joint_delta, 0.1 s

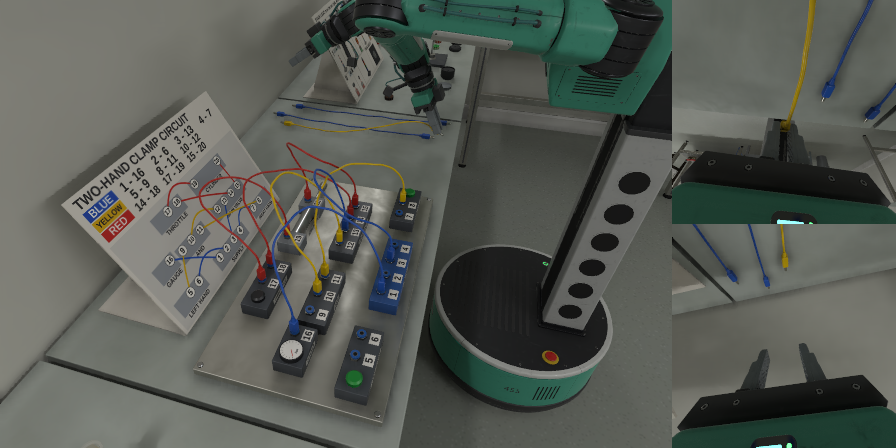R joints 87 20 -100 87 33 -66 -94, 785 -43 203, 81 -1 -59, 1 100 0, 44. L joints 98 11 -123 109 117 -59 77, 366 3 72, -43 1 -90, -6 -100 1, 12. Torso joints 659. Base. Camera 292 1164 684, 23 -73 -65, -95 -30 -1

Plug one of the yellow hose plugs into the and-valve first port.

R462473481467459505541500 L540494472562411554572488 T505 B500500500
